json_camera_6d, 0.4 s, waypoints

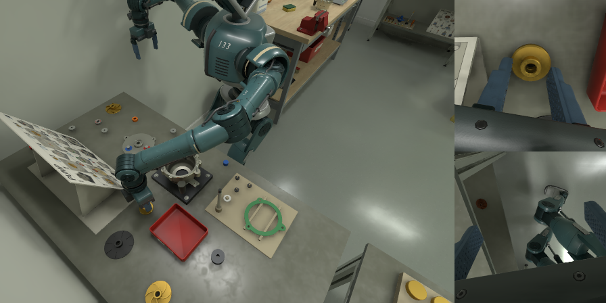R -388 -485 1137, -6 63 77, 51 -65 57, 110. L -277 172 791, -6 62 78, 63 63 -45, 38. Base. Camera 777, 6 -63 -77
{"right": {"position": [-0.388, -0.485, 1.137], "rotation": [-0.859, -0.428, 0.282, 0.509, -0.646, 0.569], "gripper": 0.110}, "left": {"position": [-0.277, 0.172, 0.791], "rotation": [0.772, -0.470, 0.428, 0.634, 0.629, -0.451], "gripper": 0.038}, "base": [0.000, 0.000, 0.000]}

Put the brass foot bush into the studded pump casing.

{"right": {"position": [-0.388, -0.485, 1.137], "rotation": [-0.859, -0.428, 0.282, 0.509, -0.646, 0.569], "gripper": 0.110}, "left": {"position": [-0.279, 0.185, 0.804], "rotation": [0.771, -0.466, 0.434, 0.634, 0.626, -0.455], "gripper": 0.038}, "base": [0.000, 0.000, 0.000]}
